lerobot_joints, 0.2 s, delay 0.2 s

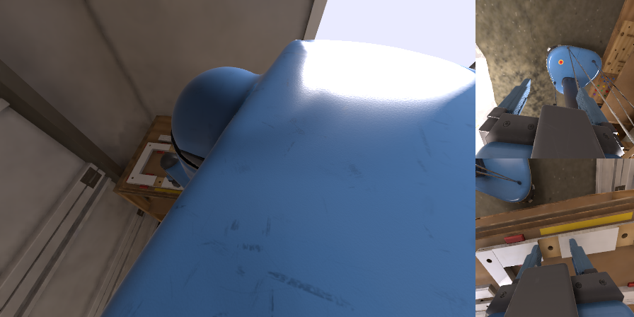R joints 30 -1 104 0 -102 -123, 379 -391 878, 0 0 -100, 100 4 0, 57. L joints 3 -44 141 0 -97 -3, 174 219 925, 0 0 -100, 0 -100 0, 94. Torso joints 768. Base. Head -80 56. Camera 41 -71 1682, 10 -55 -83, -98 -18 0
{"right_j1.pos": 30.2, "right_j2.pos": -1.3, "right_j3.pos": 103.9, "right_j4.pos": -0.1, "right_j5.pos": -102.4, "right_j6.pos": -122.7, "right_grip.pos": 61, "left_j1.pos": 2.7, "left_j2.pos": -44.1, "left_j3.pos": 141.1, "left_j4.pos": 0.1, "left_j5.pos": -96.9, "left_j6.pos": -2.5, "left_grip.pos": 100, "t1.pos": 767.8, "forward.pos": 0.0, "left.pos": 0.0, "turn_left.pos": 0.0, "pan.pos": -79.9, "tilt.pos": 56.1}

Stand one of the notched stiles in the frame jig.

{"right_j1.pos": 30.1, "right_j2.pos": -1.2, "right_j3.pos": 103.7, "right_j4.pos": -0.1, "right_j5.pos": -102.4, "right_j6.pos": -122.7, "right_grip.pos": 61, "left_j1.pos": 2.8, "left_j2.pos": -44.0, "left_j3.pos": 141.1, "left_j4.pos": 0.1, "left_j5.pos": -97.0, "left_j6.pos": -2.6, "left_grip.pos": 100, "t1.pos": 767.8, "forward.pos": 28.5, "left.pos": 15.6, "turn_left.pos": -7.2, "pan.pos": -79.7, "tilt.pos": 56.0}
